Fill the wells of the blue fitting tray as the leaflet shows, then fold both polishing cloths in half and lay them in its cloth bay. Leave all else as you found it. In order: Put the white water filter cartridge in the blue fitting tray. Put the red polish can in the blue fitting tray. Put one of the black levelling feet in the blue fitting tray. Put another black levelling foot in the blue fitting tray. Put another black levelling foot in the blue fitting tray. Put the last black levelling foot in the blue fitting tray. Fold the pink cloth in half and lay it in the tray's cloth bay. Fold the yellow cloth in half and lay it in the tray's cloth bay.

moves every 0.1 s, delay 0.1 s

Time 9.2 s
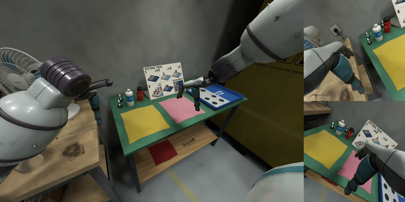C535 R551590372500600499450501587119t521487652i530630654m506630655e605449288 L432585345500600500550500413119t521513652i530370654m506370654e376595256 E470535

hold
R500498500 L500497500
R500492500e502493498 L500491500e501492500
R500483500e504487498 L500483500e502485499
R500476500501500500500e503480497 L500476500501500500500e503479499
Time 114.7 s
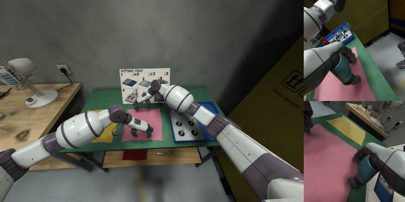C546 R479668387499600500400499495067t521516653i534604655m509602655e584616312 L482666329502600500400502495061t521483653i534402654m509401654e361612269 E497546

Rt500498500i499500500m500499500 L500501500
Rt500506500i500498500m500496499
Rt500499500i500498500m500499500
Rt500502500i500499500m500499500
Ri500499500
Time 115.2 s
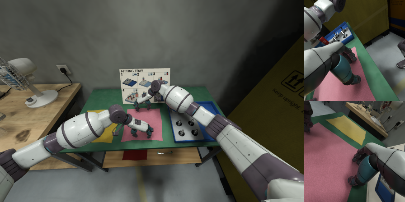C546 R479669387499600500400499495062t521517653i534599655m509599654e584617312 L482667329502600500400502495061t521483653i534402654m509401654e361612269 E497546

R500501500 L500501500
hold
R499502499 L500502500
hold
R500501500 L500502500
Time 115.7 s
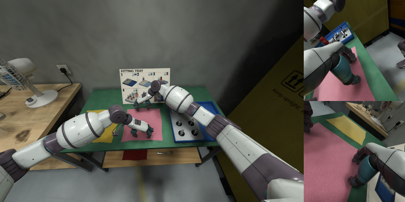C546 R479669387499600500400499495062t521517653i533599655m509599654e584617312 L482667329502600500400502495061t521483653i534402654m509401654e361613269 E497546

hold
L500501500
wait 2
Rt501501499
L500501500
hold
R500501500 L500502500
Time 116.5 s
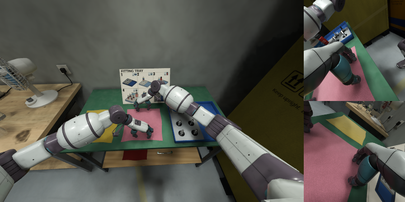C546 R479669386499600500400499495062t521517653i534599655m509599654e584617312 L482668329502600500400502495061t521483653i534402654m509401654e361613268 E497546

Rm501500500
Rt501501501
Lt501500500
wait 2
R499502500t500504500i500497500m500496500 L500502501t501496500i500503500m500503500
R499503500t500505500i500495500m500495500 L500503500t501495500i500505500m500504500
Ri500495500m500495500 L500503500m500504500
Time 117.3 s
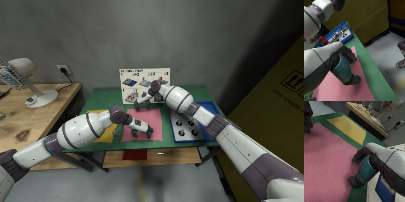C546 R479669387499600500400499495061t521517653i534598655m509598654e584617312 L482668329501600500400501495060t521483653i534402654m509402654e362613269 E497546

R500504500i500495500m500495500 Li500505500m500504500
Rt501500500i500495500m500495500 L500504501t501500500i500505500m500504500
Ri500495500m500495500 Li500505500m500504500
Ri500495500m500495500 L500504500i500505500m500504500
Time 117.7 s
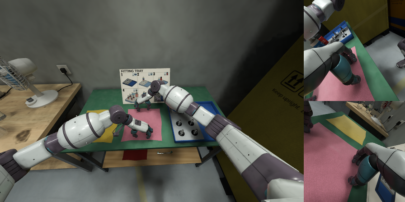C546 R479669387500600500400500495055t521517653i534592655m509593655e584617312 L482668329501600500400501495056t521483653i534406655m509407654e362613269 E497546

Ri500494500m500495500 Li500506500m500504501
R499505500i500494500m500494500 L500504500m500504501
R498505500i500494500m500494500 L502504501i500501499m500504500
R497504500i500499500m500494500 L503504501m500506499
